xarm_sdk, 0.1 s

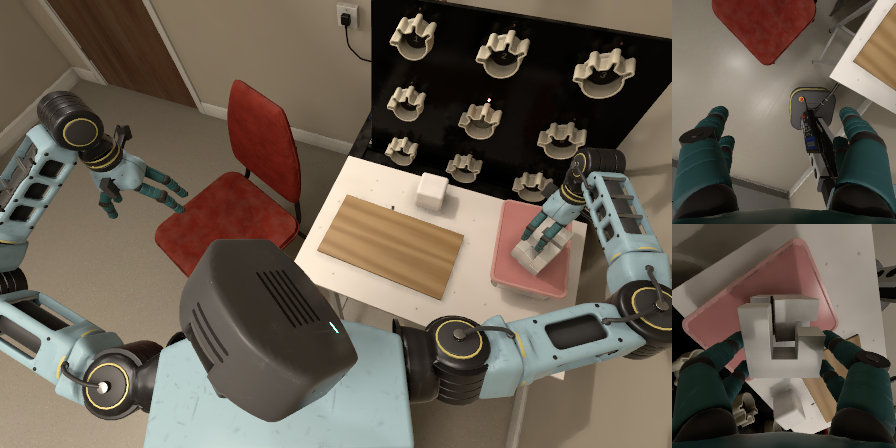R 392 -551 180, -8 9 -99, -60 79 12, 73, tips 19 -44 131, 19 45 131, -19 45 131, -19 -44 131. L 399 290 411, 0 0 -100, 0 -100 0, 112, tips 19 66 131, 19 -66 131, -19 -66 131, -19 66 131. Base. Camera -26 -112 1020, 49 5 -87, -4 -100 -8
right.set_servo_cartesian([392.5, -550.8, 180.4, 173.1, -0.5, -142.6])
right.set_gripper_position(552)
right.move_thumb(18.6, -44.2, 130.9)
right.move_index(18.6, 44.6, 131.3)
right.move_middle(-18.6, 44.5, 131.4)
right.move_ring(-18.6, -44.3, 131.2)
left.set_servo_cartesian([399.2, 289.6, 411.1, 180.0, 0.1, 0.0])
left.set_gripper_position(850)
left.move_thumb(18.6, 66.1, 131.0)
left.move_index(18.6, -66.1, 131.0)
left.move_middle(-18.6, -66.1, 131.0)
left.move_ring(-18.6, 66.1, 131.0)
base.move(0.0, 0.0, 0.0)

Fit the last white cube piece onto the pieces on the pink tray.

right.set_servo_cartesian([392.3, -550.0, 180.0, 173.1, -0.3, -142.6])
right.set_gripper_position(438)
right.move_thumb(18.6, -27.2, 130.0)
right.move_index(18.6, 17.2, 128.3)
right.move_middle(-18.6, 17.1, 128.4)
right.move_ring(-18.6, -17.9, 128.2)
left.set_servo_cartesian([399.0, 289.7, 411.1, 179.9, 0.1, 0.0])
base.move(0.1, 0.1, 0.0)
